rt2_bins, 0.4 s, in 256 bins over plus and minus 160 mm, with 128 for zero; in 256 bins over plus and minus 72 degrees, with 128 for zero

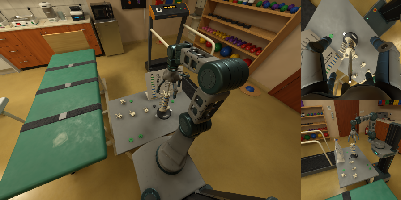R 438 -177 350, 0 0 -100, 2 100 0, 149, tips 0 -84 158, 84 0 158, 0 84 158, -85 0 158. Base. Head -22 52. Camera 10 135 858, 58 -23 -78, -37 -93 0

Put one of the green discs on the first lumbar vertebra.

0 131 125 186 128 128 128 66 128 139 129 118 128 128 128 118 129 138 128 128 128 128 128 128 128
